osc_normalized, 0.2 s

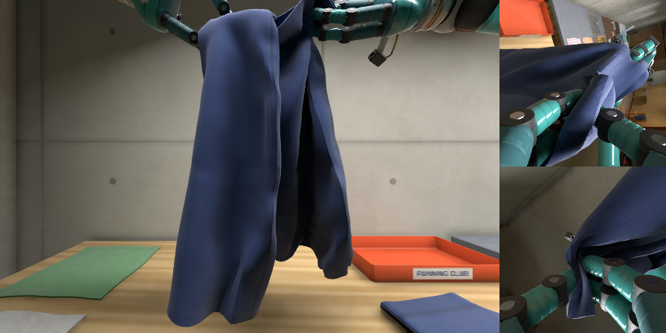R 514 -118 561, 15 99 -1, -56 8 -83, 0, tips 0 -10 146, 12 8 148, -12 5 148. L 499 37 536, 9 -92 -38, -30 -39 87, 0, tips 0 10 146, 12 -5 147, -12 -4 147. Base. Head 0 0. Camera 198 0 315, 100 0 0, 0 -100 0

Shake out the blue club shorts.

[0.010, 0.009, 0.148, -0.096, 0.146, -0.034, 1.00, 0.000, 0.000, 0.000, 0.000, 0.000, 0.000, 0.000, 0.000, 0.000, 0.002, -0.014, -0.038, 0.045, -0.004, 0.024, 1.00, 0.000, 0.000, 0.000, 0.000, 0.000, 0.000, 0.000, 0.000, 0.000, 0.000, 0.000, 0.000, 0.000, 0.000]
